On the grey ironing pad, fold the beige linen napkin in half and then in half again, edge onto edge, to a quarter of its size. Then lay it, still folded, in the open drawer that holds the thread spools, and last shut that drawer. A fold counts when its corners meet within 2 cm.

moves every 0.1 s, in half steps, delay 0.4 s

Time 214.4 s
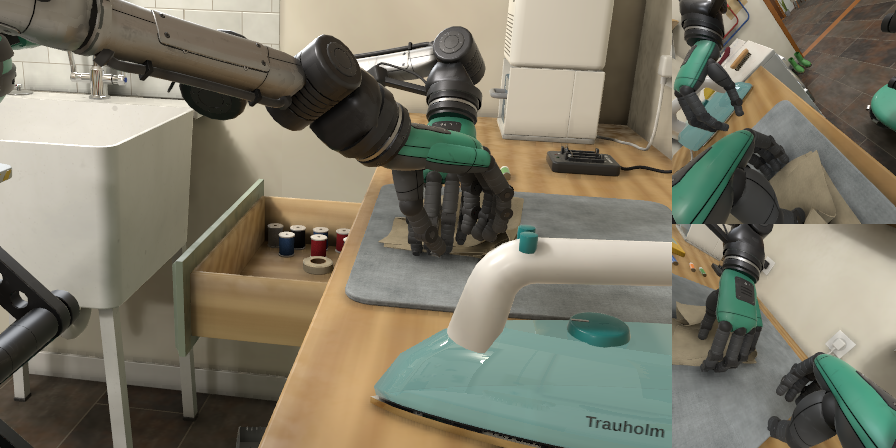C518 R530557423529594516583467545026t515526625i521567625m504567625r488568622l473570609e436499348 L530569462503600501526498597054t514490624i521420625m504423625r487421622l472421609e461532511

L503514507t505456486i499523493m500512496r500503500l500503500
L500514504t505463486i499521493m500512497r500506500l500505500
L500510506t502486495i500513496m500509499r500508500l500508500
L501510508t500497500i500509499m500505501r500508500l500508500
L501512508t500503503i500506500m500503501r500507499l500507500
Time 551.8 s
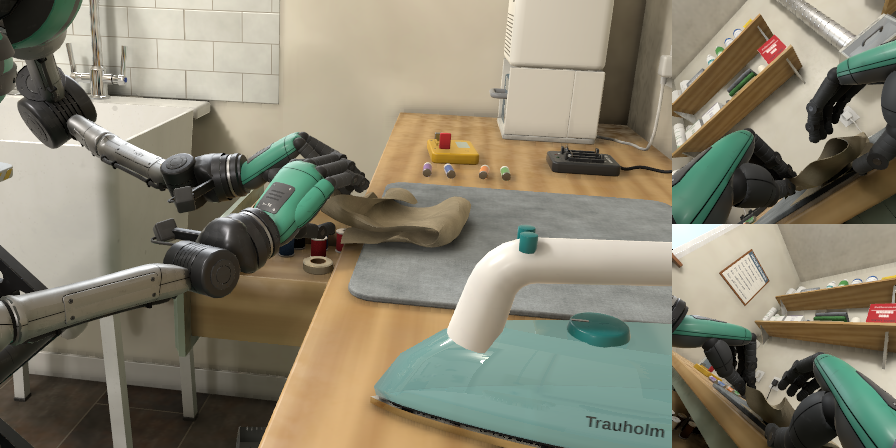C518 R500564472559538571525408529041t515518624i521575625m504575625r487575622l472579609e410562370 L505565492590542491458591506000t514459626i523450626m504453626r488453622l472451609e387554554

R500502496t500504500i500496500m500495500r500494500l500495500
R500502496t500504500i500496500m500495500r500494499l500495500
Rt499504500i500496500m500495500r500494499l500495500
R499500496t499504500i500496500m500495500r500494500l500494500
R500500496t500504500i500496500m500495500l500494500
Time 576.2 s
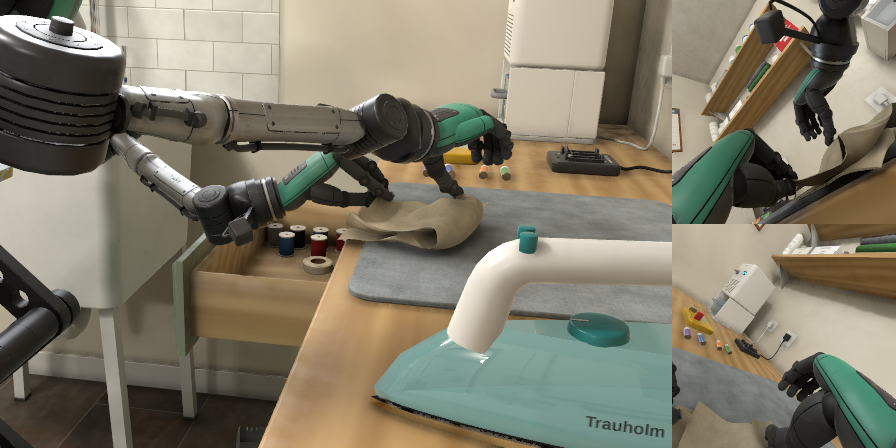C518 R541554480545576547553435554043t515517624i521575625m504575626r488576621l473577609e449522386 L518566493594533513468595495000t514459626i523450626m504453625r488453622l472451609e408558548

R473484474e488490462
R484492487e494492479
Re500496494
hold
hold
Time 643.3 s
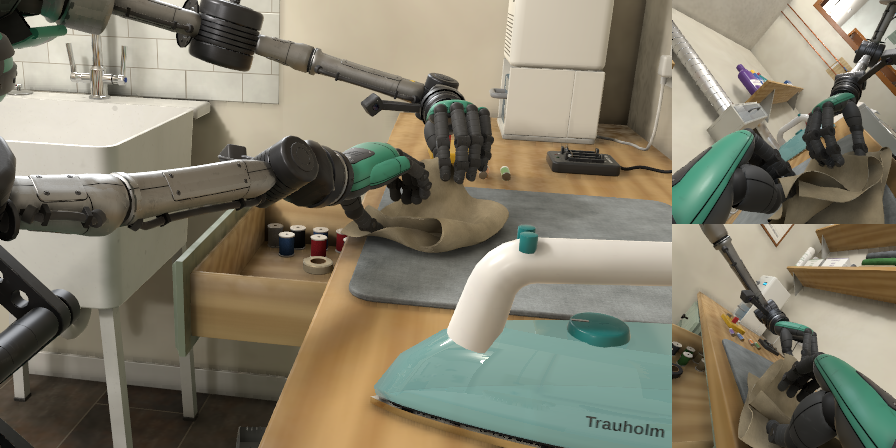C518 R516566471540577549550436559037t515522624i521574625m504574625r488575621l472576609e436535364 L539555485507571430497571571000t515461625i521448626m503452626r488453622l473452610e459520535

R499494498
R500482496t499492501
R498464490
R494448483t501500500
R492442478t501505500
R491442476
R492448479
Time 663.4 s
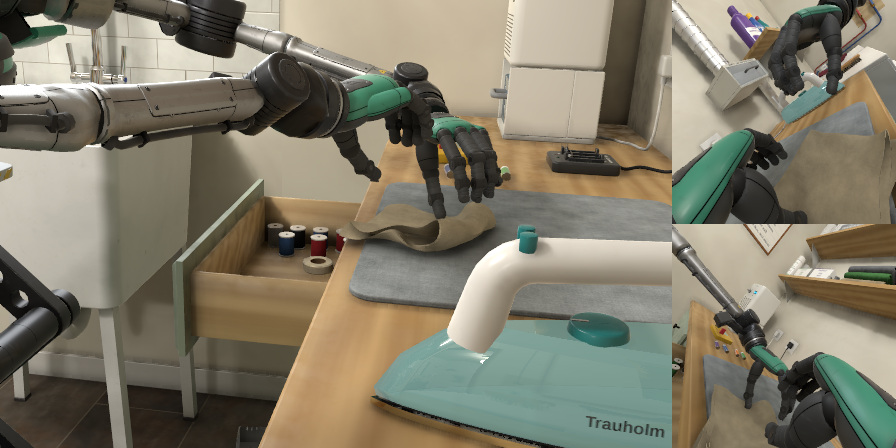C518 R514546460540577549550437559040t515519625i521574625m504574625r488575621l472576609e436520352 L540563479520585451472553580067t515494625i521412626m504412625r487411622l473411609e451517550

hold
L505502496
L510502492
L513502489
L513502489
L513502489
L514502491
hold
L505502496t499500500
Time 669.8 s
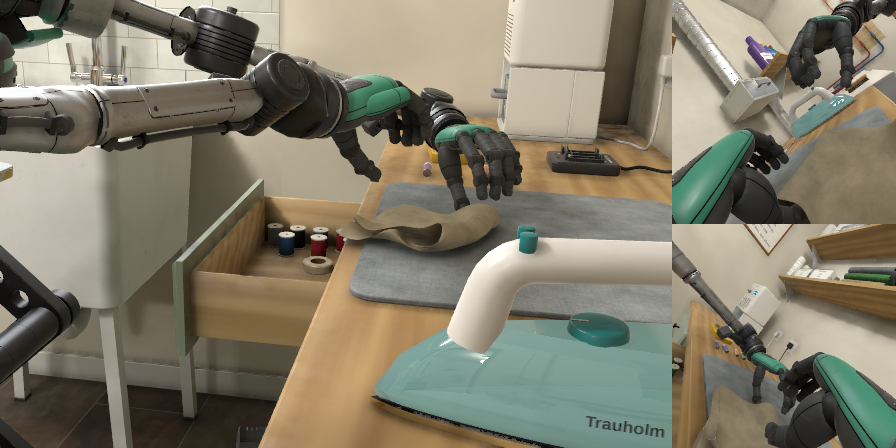C518 R514546460540577549549436559040t515519625i521574625m504574625r488575621l472576609e436520352 L548563479520574436481567572052t515486624i521420625m504420625r487419622l473417609e457524536

L497502499t501502500
Lt501503500
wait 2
L505500496t501504501
L509500495
L512502491
L512504491
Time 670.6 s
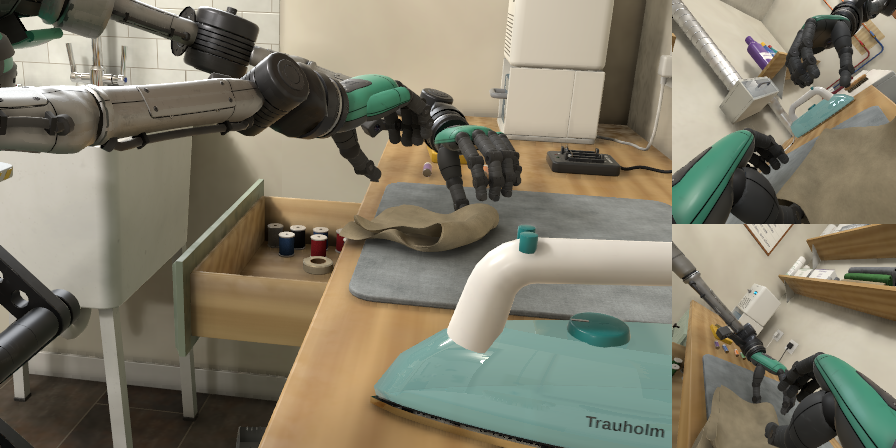C518 R514546460540577549549436559040t515519625i521574625m504574625r488575621l472576609e436520352 L547563480520574436481567572051t515485624i521420625m504420625r487419622l473417609e457524536

hold
Lt498503500
Lt497503500
hold
hold
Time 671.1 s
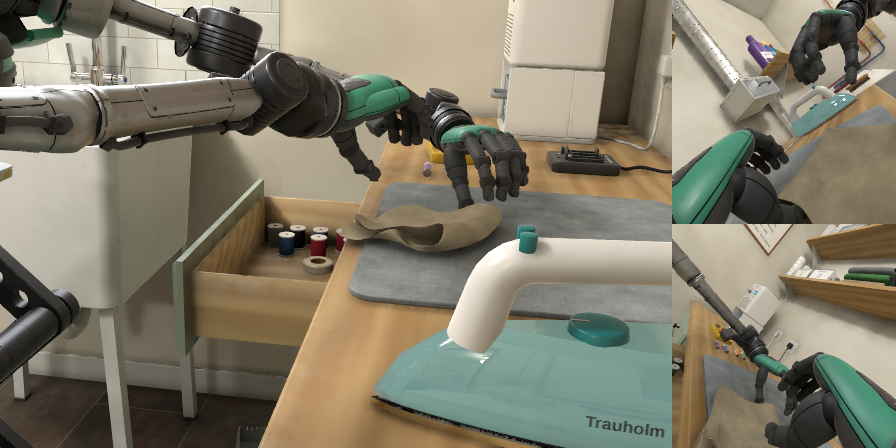C518 R514546460541577549549436559040t515519625i521574625m504574625r488575621l472576609e436520352 L549563478520574436481567572052t517487625i521420625m504420625r487419622l473417609e459524533

L502500499t497503499
L503496501t496503499
L503494507
L503496514t498502500
Lt501499500
L501498502t502498500
hold
L500498500
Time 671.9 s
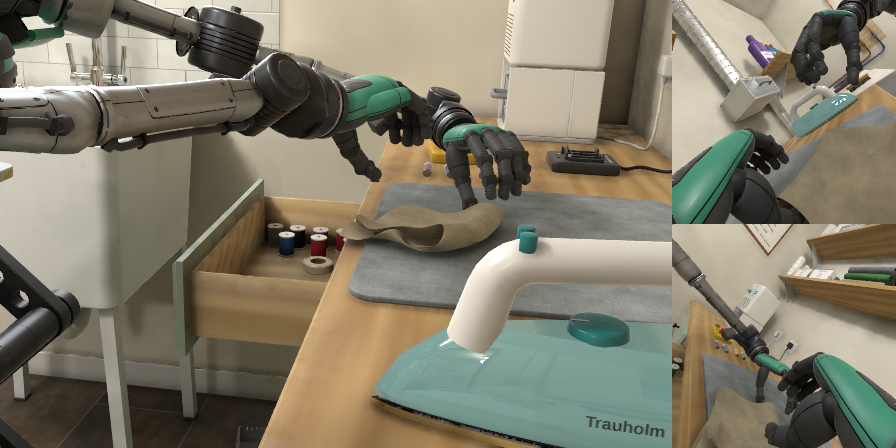C518 R514546460540577549550436559040t515519625i521574625m504574625r488575621l472576609e436520352 L550562479520575436481567572054t513489624i521420625m504420625r487419622l473417609e459523532

hold
R501500502 L501500504
R503502507 L504498516
R506506517 L506496532
R511510528 L505486554
R513514536 L499476566
R510518533 L484474566497496499500
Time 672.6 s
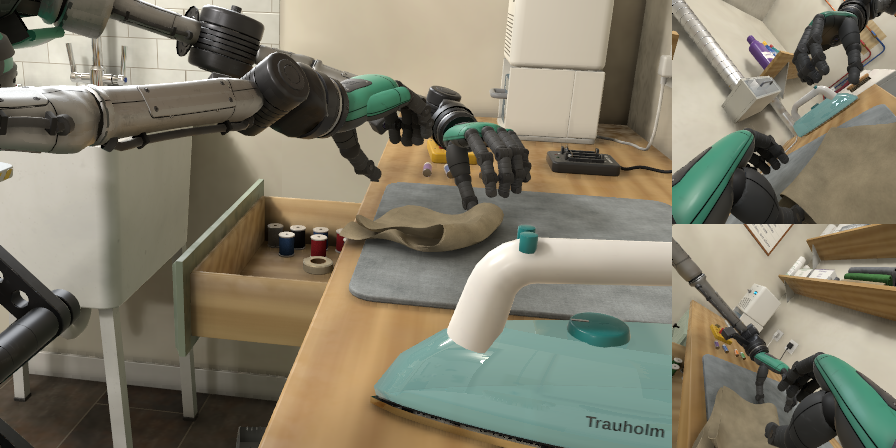C518 R514546460540577549549436559040t515519625i521574625m504574625r488575621l472576609e436520352 L550562480520574436481567572053t515488624i521420625m504420625r487419622l473417609e460523532

R508522527 L467478555496492500500
R507524523 L456482548495490498500
R507528523 L449484547492488496500
R508532521 L442490545490484497500
R506532515 L443492541490484497500
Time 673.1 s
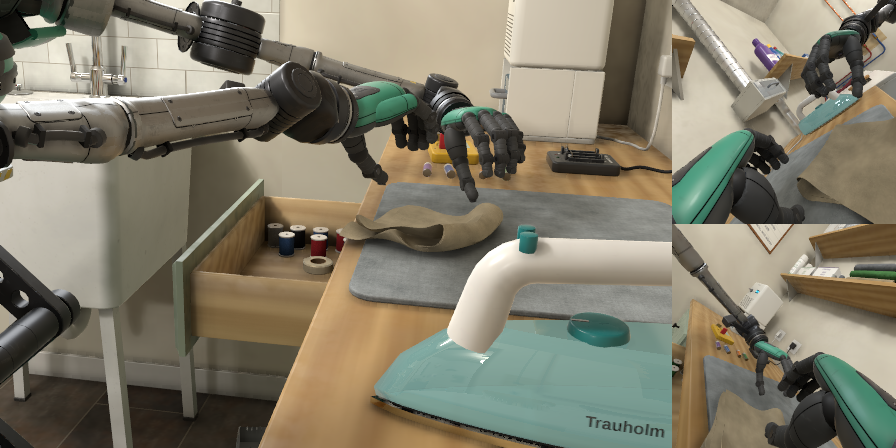C518 R517549467540577549549436559040t515519625i521574625m504574625r488575621l472576609e439524359 L550558493521574436481567571053t515487624i521420625m504420625r487419622l473417609e459521535

R504528509 L447492535491488499500
R500524506 L459494526493492498500
R501518502 L469496520496492500500
R501510502 L483498513497496499500
R500504500
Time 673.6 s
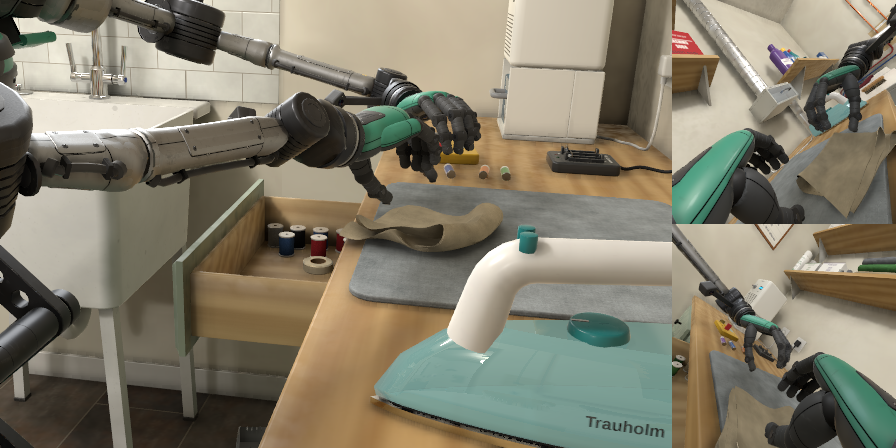C518 R519556472540577549549436559040t515519625i521574625m504574625r488575621l472576609e440529365 L539555504530570435475571565053t515487624i521420625m504420625r487419622l473417609e439520560

hold
hold
R500508500 L499500498
R500518500
R498522501
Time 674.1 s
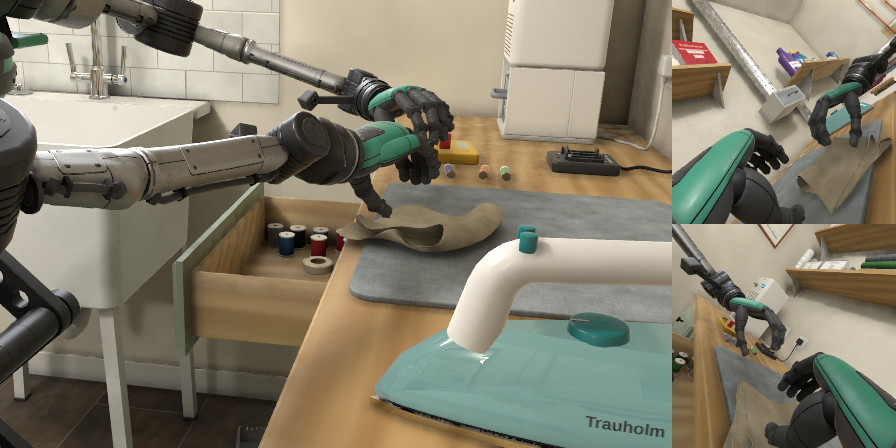C518 R519560474541577549549436559040t515519625i521574625m504574625r488575621l472576609e440532367 L531554510535567434472575560053t515487624i521420625m504420625r487419622l473417609e431518566

R498516501
R500508500
R500502500
hold
hold
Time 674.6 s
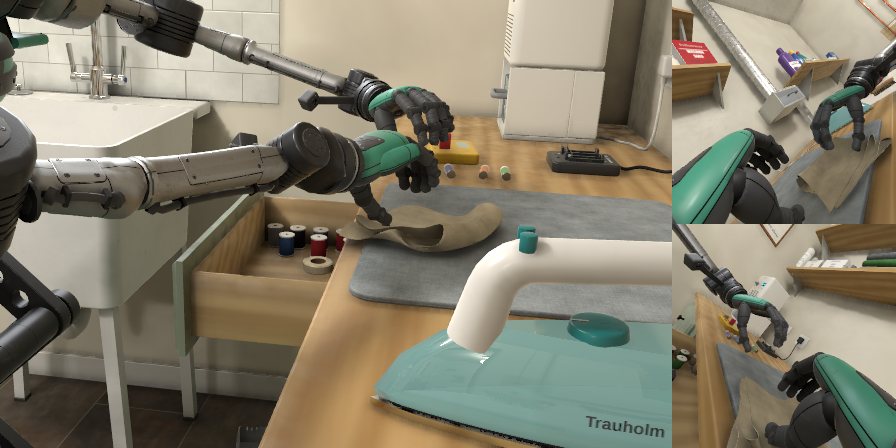C518 R519563474541577549549436559040t515519625i521574625m504574625r488575621l472576609e439534367 L531554509535567434472574560053t515487624i521420625m504420625r487419622l473417609e431518566

hold
R499500498
R499502498
hold
R500504500
hold
R500504500
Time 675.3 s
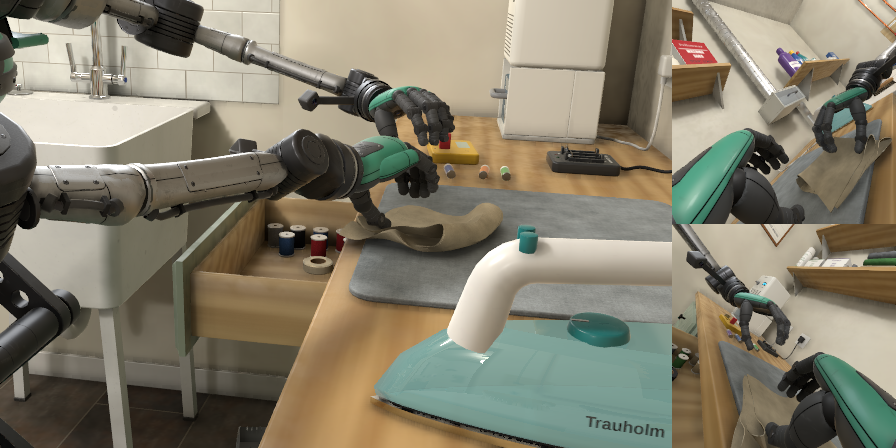C518 R519565474541577549549436559040t515519625i521574625m504574625r488575621l472576609e439534368 L531554509535567434472574560053t515487624i521420625m504420625r487419622l473417609e431518566

R500504500t499499500
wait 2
Rt499498500
R499502498
R498502494
R496502491t500497500
R496502489
R495502491
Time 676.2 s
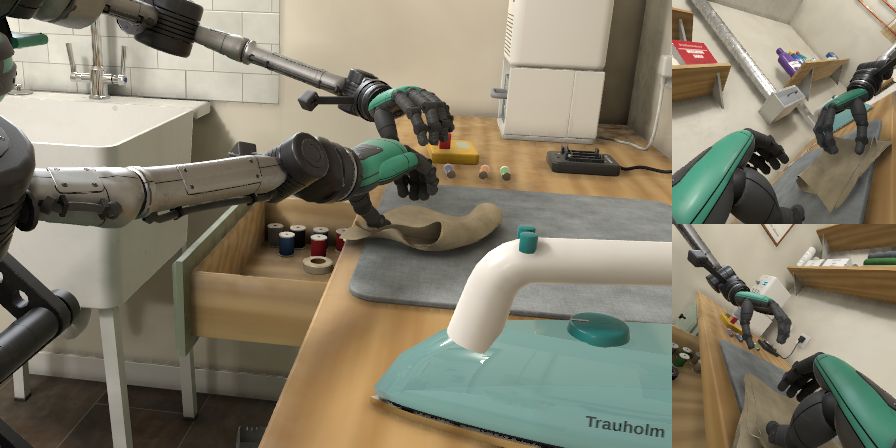C518 R519565473541577549549436559038t515521624i521574625m504574625r488575621l472576609e438535368 L531554509535567434472574560053t515487624i521420625m504420625r487419622l473417609e431518566

Rt499495500
R499500498
Rt500494500
Rt500494501
Rt500494501
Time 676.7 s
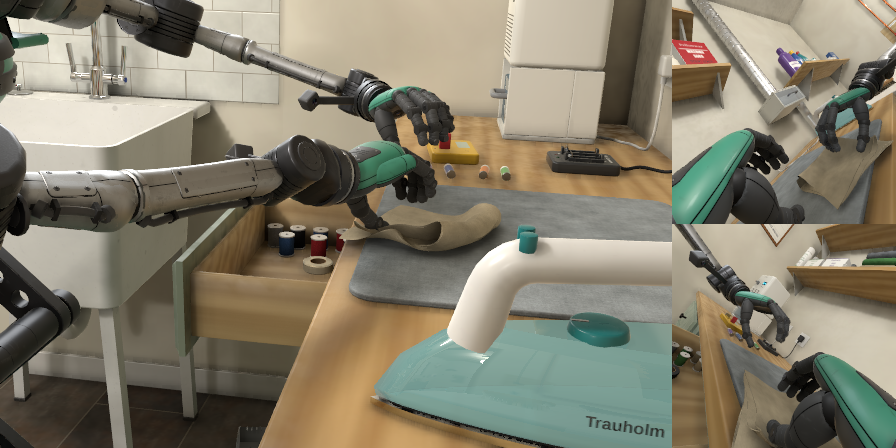C518 R518566472541577549549436559037t515522624i521574625m504574625r488575621l472576609e437535366 L531554509535567434472574560053t515487624i521420625m504420625r487419622l473417609e431518566

R501502497
R503502497t499494501
R507502495t499493501
R509502496
R507502497
hold
Rt496493500
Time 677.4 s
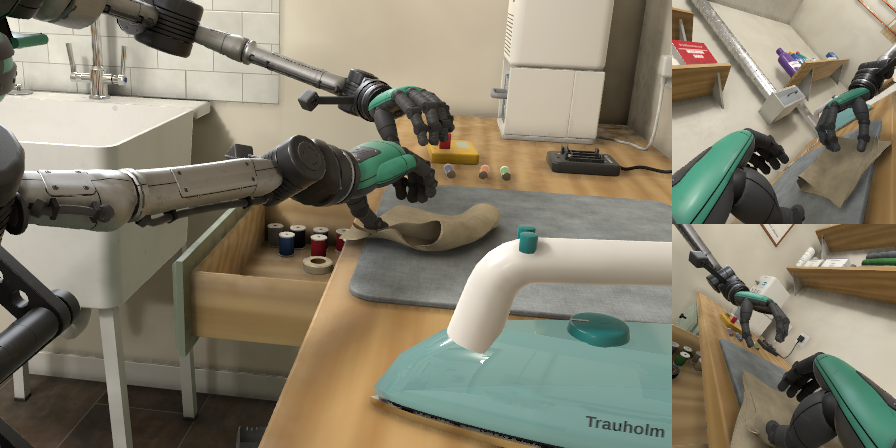C518 R518566471541577549549436559038t516521624i521574625m504574625r488575621l472576609e438535366 L531554509535567434472575560053t515487624i521420625m504420625r487419622l473417609e431518566

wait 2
R503490497t496494500
R500476496t495494501
R488460492
R472456487502500499500t501502500
R458470486507500495500t503505500
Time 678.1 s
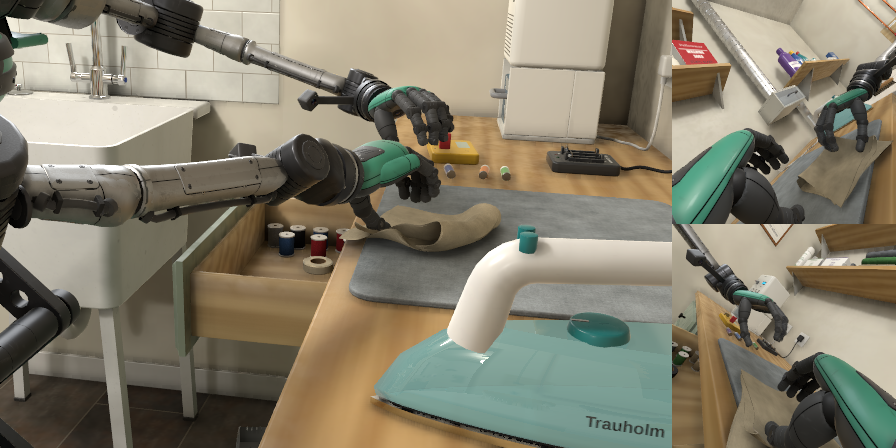C518 R519565471540577549549436559040t517519624i521574625m504574625r488575621l472576609e438534366 L530554509535567434472575560053t515487624i521420625m504420625r487419622l473417609e431518566

R453492488508500493500
R458506490509500495500t501503500
R467506493509500495500e457550495
R480504499
hold
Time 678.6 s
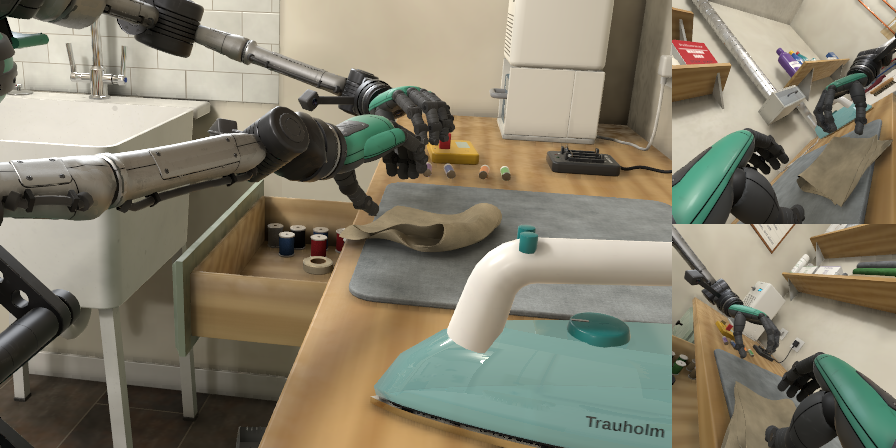C518 R513558468542575551548434557042t514517625i521574625m504574625r488575621l472576609e435533360 L531554509535567434472575560053t515487624i521420625m504420625r487419622l473417609e431518566

R500500500
hold
L501500497
L506498481505502502500
L511494462510506505500
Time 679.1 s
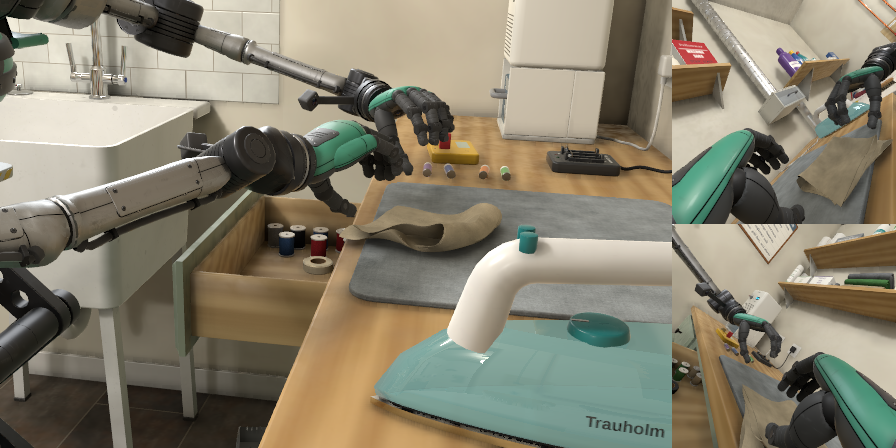C518 R508558467544571554546430554040t515519625i521574625m504574625r488575621l472576609e427543359 L531554509535567434472574560053t515487624i521420625m504420625r487419622l473417609e431518566

L519490437515508507500
L525492424520510507500
L524498416522510509500
L523504419522510509500
L518512427520508507500
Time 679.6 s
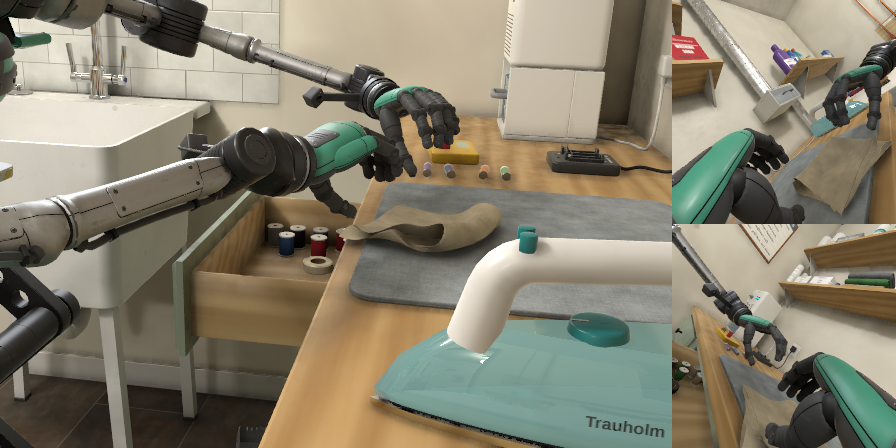C518 R508558467544571554546430554040t515519625i521574625m504574625r488575621l472576609e427543359 L532554504531570436472571565053t515487624i521420625m504420625r487419622l473417609e433518565

L514520439517506504500
L509530460510502503500
L505536479
L502534493
L499524498
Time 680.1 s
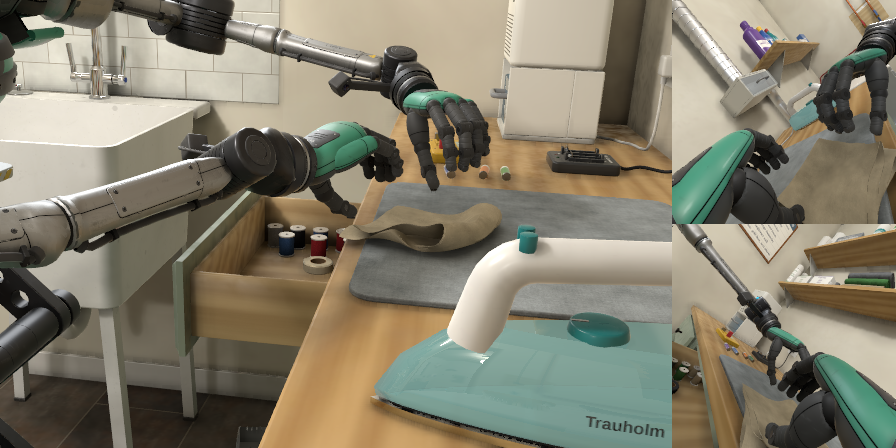C518 R508558467544571554546430554040t515519625i521574625m504574625r488575621l472576609e427543359 L538556485521583448473556578053t515487624i521420625m504420625r487419622l473417609e446516556

L497512499
hold
L500500500
hold
Lt500499501
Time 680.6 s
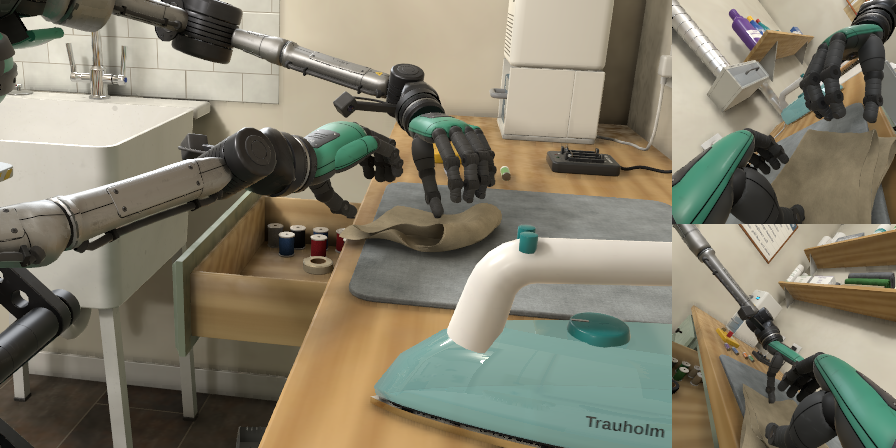C518 R508558467544571554546430554040t515519625i521574625m504574625r488575621l472576609e427543359 L539563481520585450472553580053t515487624i521420625m504420625r487419622l473417609e449519551

hold
L500500500
L500502500t501500500
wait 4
L505502496t500501500
L508502493
L510502492
L510502492
L508502493
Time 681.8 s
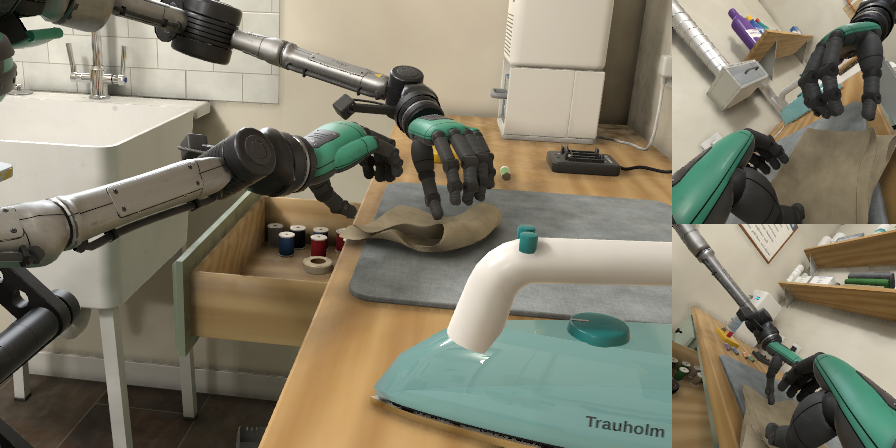C518 R508558467544571554546430554040t515519625i521574625m504574625r488575621l472576609e427543359 L539564481520585450472553580051t515486625i521420625m504420625r487419622l473417609e449519551

Lt499502500
hold
hold
hold
R495500498502500499500 L499486503
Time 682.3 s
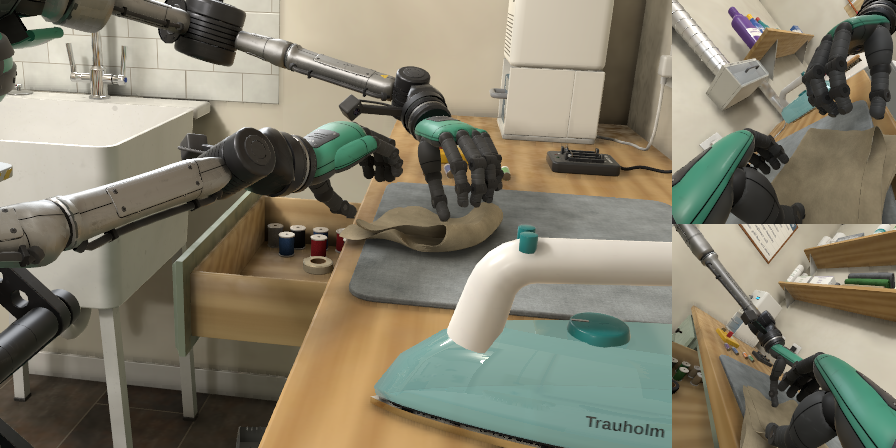C518 R508558467544571554546430554040t515519625i521574625m504574625r488575621l472576609e427543359 L541564479520585450472553580051t516486624i521420625m504420625r487419622l473417609e451520548

R492502495503500497500 L497470510
R486504490505500496500 L491458533
R481506488504500494500 L481458558t500499500
R477510489503500497500e465528498 L471468571494494496500
R476518494e468528499 L462480570486486492500
R480522497502500499500e475522501 L456494564479480491500
R484526497e481516501 L454500554475476490500
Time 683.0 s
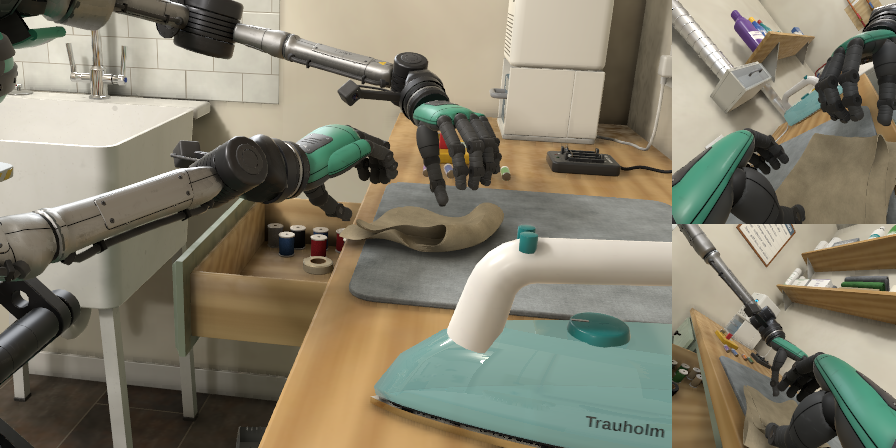C518 R506559466546569556545428552040t515519625i521574625m504574625r488575621l472576609e425545358 L540558483520585451472553580053t515488624i521420625m504420625r487419622l473417609e450517551

R489526500 L456502547474476488500
R494528500 L457504544476476488500
R496524500 L464504539479480491500
R497518499 L473504531485484493500
R500510500 L487502518
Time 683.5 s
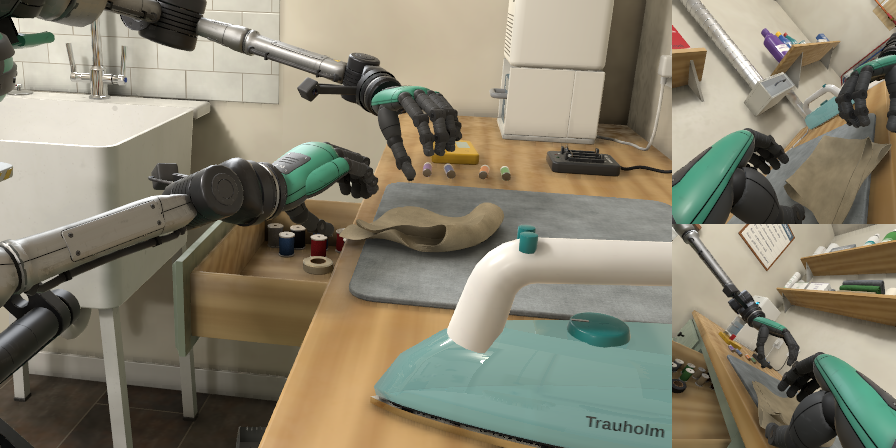C518 R501564465547567557544426551040t515519625i521574625m504574625r488575621l472576609e417550357 L530554499534575443466567566052t515487624i521420625m504420625r487419622l473417609e433516566

L496502506497496499500
hold
L499500498
R500500500
R502506506
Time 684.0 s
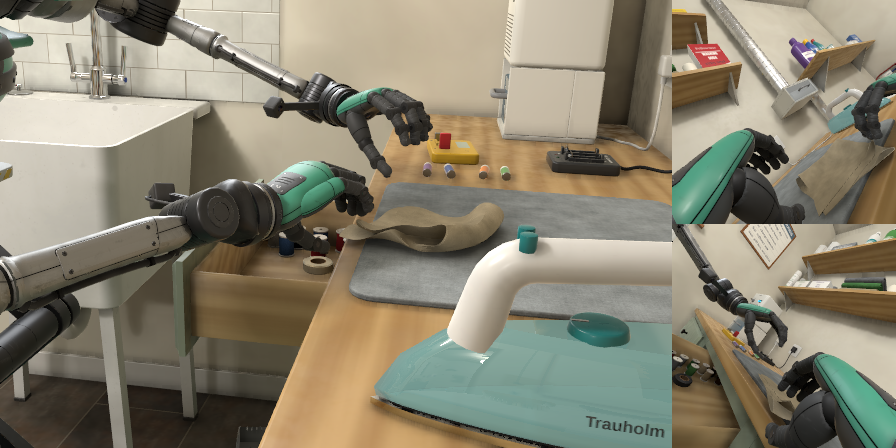C518 R500569465547567557544426551040t515519625i521574625m504574625r488575621l472576609e415553358 L523554507547564440463577553052t515487624i521420625m504420625r487419622l473417609e420514573

R502510512
R504512516
R508512514
R510508515
R511500517
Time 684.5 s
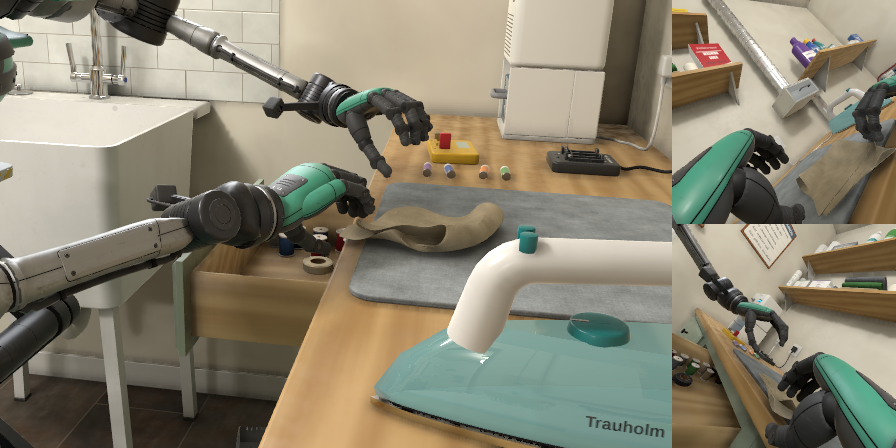C518 R500569465547567557544426551040t515519625i521574625m504574625r488575621l472576609e416553359 L523554507547564440463577552052t515487624i521420625m504420625r487419622l473417609e420514573

R511494513
R510488509
R510484505
R510484503
R507488502
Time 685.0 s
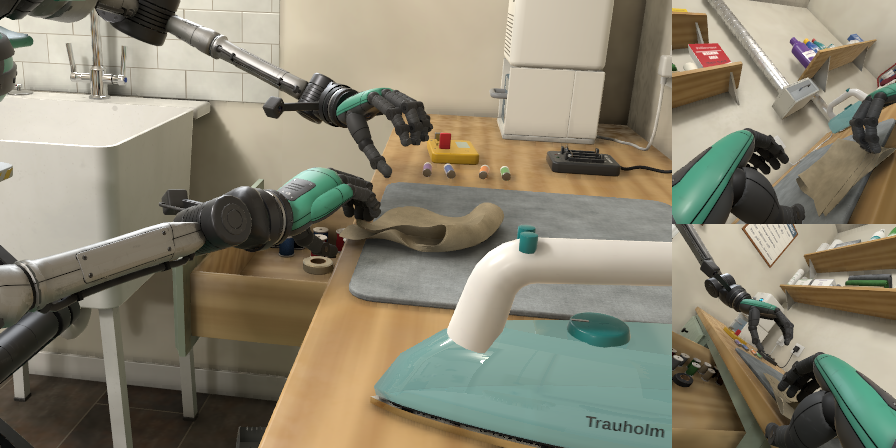C518 R503571470547567557544426551040t515519625i521574625m504574625r488575621l472576609e417554363 L523554507547564440463577552052t515487624i521420625m504420625r487419622l473417609e420514573

Rt500501499
Rt499502499
Rt499503499
hold
R505496502t498503500
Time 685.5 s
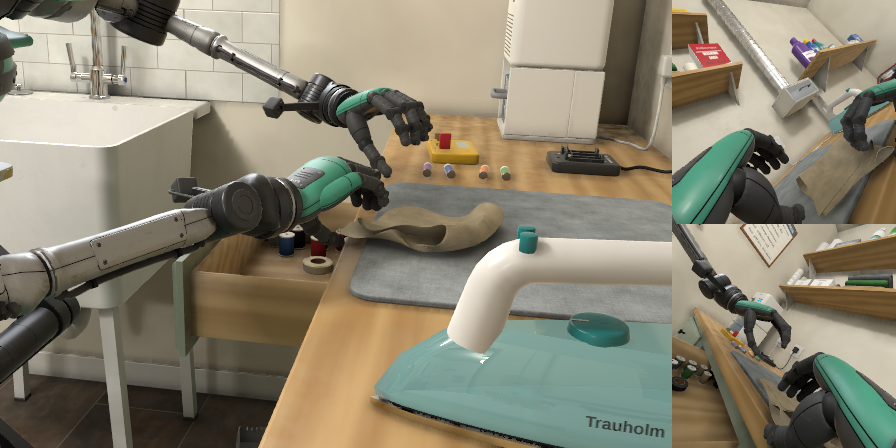C518 R505568471547567557544426551041t516518625i521574625m504574625r488575621l472576609e420553364 L523554507547564440463577552052t515487624i521420625m504420625r487419622l473417609e420514573

R509492507
R515490507
R518494504t496506499
R522496502
R524500502t492511499
Rt490514499
R517502500t490516498
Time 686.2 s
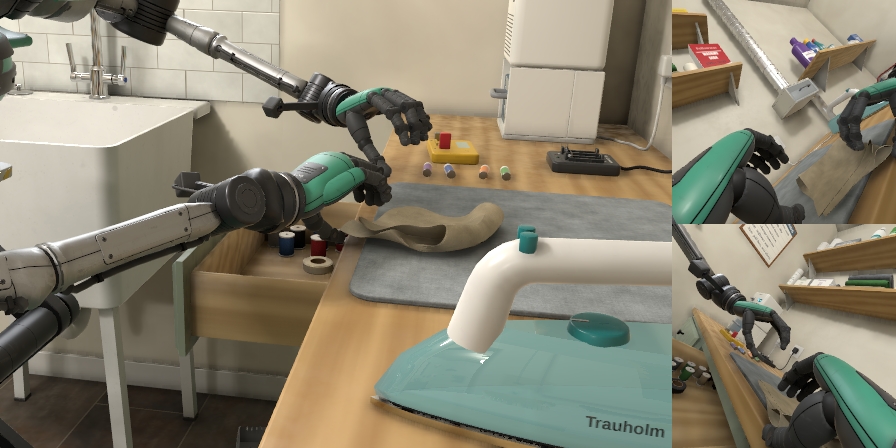C518 R506567472546567557544426551044t518515625i521574625m504574625r488575621l472576609e422552365 L523554507547564440463577552052t515487624i521420625m504420625r487419622l473417609e420514573

Rt489518498
Rt488520497
Rt487522497
R513502500t486523496
R507504497500500494500t485524496
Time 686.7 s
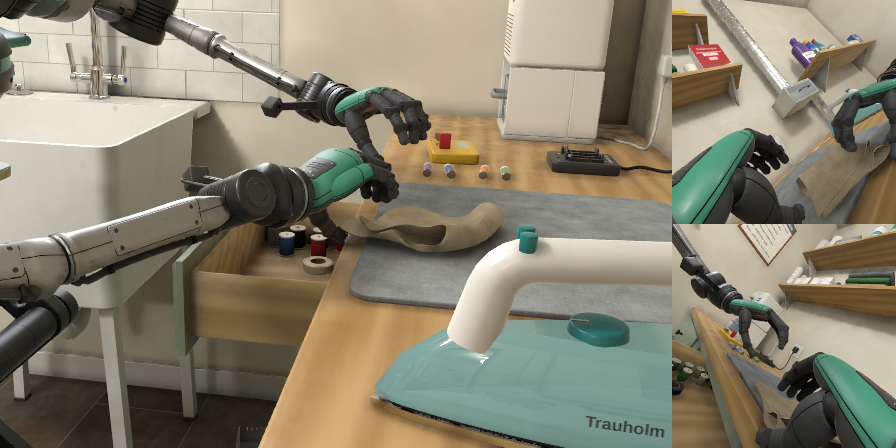C518 R508566472546568557545427551049t523510625i521574625m504574625r488575621l472576609e424550365 L523554507548564440463577552052t515487624i521420625m504420625r487419622l473417609e420514573

R502504495499500492500t485526495
R500498496t484526495 L503502501
R502492495t483524494
R506490493t483523493
R504496499500500496500t495505498
Rt507487504
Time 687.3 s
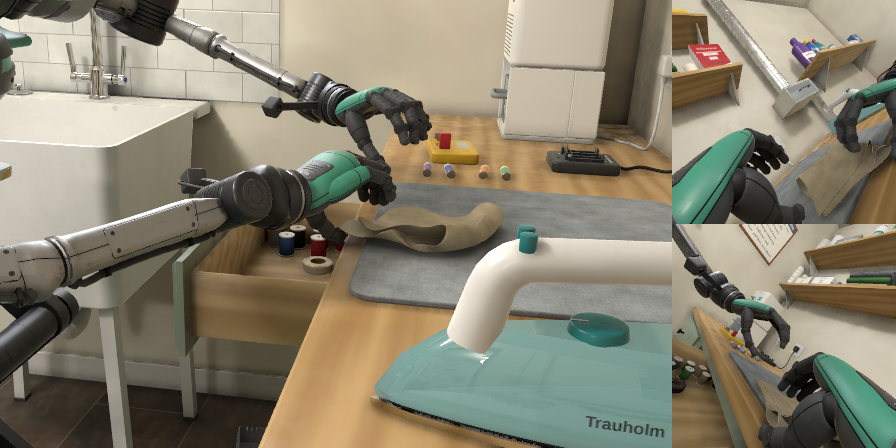C518 R507567472546568557545427552045t521514625i521574625m504574625r488575621l472576609e423551365 L523554507547564440463577552052t515487624i521420625m504420625r487419622l473417609e420514573

Rt509483505
R499498498t507488503 L498498501
Rt504494501
hold
R500500500
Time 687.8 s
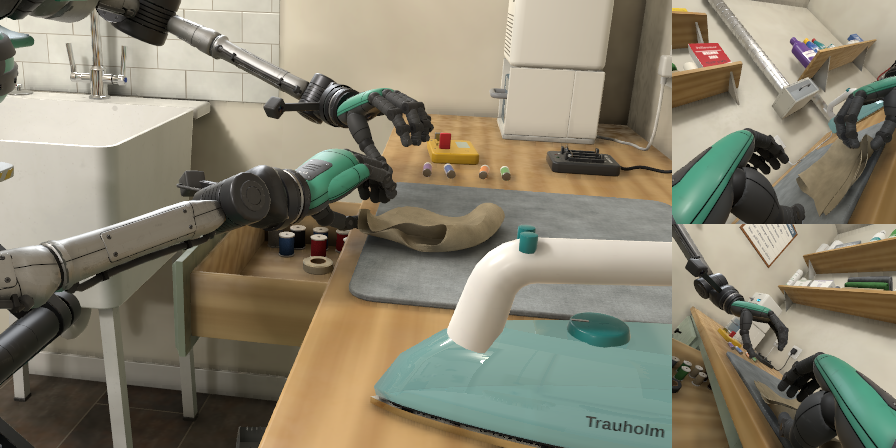C518 R507566471548567557543426551027t508532621i521574625m504574625r488575621l472576609e422552365 L524555507547564440463577552052t515487624i521420625m504420625r487419622l473417609e420514573

hold
R503498501
R508498504501498502500
R512498504
R513498501501500502500
R511498502501500502500
